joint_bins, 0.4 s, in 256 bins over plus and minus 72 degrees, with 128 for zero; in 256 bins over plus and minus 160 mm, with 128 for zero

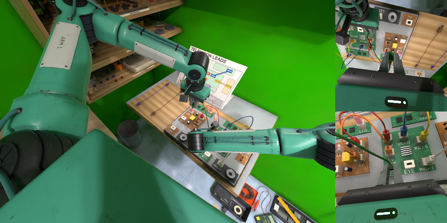R joints 80 1 -120 102 36 -87 -53, 529 52 73, 66 -13 -74, -19 -98 0, 13. L joints 111 41 -116 118 89 -68 65, 535 163 262, 17 -3 -99, 19 98 0, 13. Torso joints 757. Base. Head 32 50. Camera 122 43 703, 54 34 -77, 53 -85 0

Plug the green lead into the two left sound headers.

128 128 128 128 128 128 128 69 128 128 128 128 128 128 128 0 128 128 128 128 128 128
